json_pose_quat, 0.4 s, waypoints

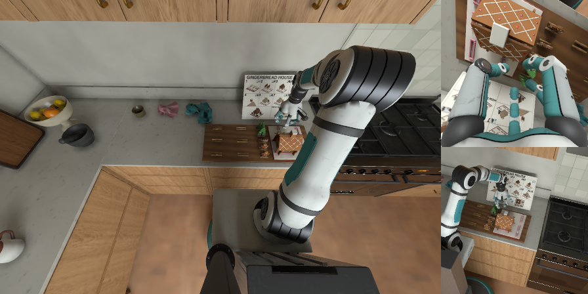R 569 -170 212, -1 -5 -100, 53 85 -5, 43, tips 0 -29 146, 36 -12 147, 18 25 147, -18 24 147, -84 -27 149. Camera 10 187 851, 51 1 -86, 1 -100 0
{"arm": {"position": [0.569, -0.170, 0.212], "rotation": [0.004, 0.275, 0.961, -0.027], "gripper": 0.043, "thumb": [0.000, -0.029, 0.146], "index": [0.036, -0.012, 0.147], "middle": [0.018, 0.025, 0.147], "ring": [-0.018, 0.024, 0.147], "little": [-0.084, -0.027, 0.149]}}

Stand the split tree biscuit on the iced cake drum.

{"arm": {"position": [0.597, -0.148, 0.193], "rotation": [0.011, 0.414, 0.910, -0.035], "thumb": [0.000, -0.028, 0.146], "index": [0.035, -0.012, 0.147], "middle": [0.017, 0.024, 0.147], "ring": [-0.017, 0.024, 0.147], "little": [-0.081, -0.027, 0.150]}}
